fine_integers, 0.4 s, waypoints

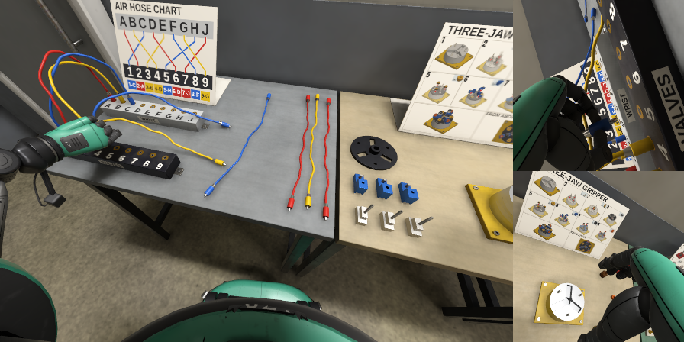R 297 -500 422, 1 0 -100, 86 -51 1, 96, tips 15 -12 123, 21 106 124, 4 106 125, -13 107 122, -28 104 102. L 489 463 94, 81 37 -46, -42 91 -1, 2, tips 18 -34 106, 19 -56 108, 7 -45 63, -10 -43 56, -22 -42 51. Base. Head 5 48. Camera 128 7 473, 57 6 -82, 8 -100 -1
29700,-50011,42225,27238,15581,98,9600,1495,-1205,12306,2110,10566,12424,396,10633,12532,-1254,10669,12163,-2814,10436,10223,48937,46252,9391,-4458,20053,2571,171,1799,-3378,10613,1871,-5622,10809,657,-4475,6275,-1003,-4343,5585,-2182,-4198,5077,0,0,0,835,8417

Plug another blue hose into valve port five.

29645,-50049,42227,27240,15582,104,9600,1492,-1200,12307,2112,10562,12425,393,10631,12533,-1256,10666,12164,-2816,10434,10224,49027,46175,9318,-4430,20038,2574,0,1999,-4578,10013,2271,-4022,9709,657,-4575,6075,-1003,-4443,5485,-2182,-4198,4977,1,3,-1,835,8403
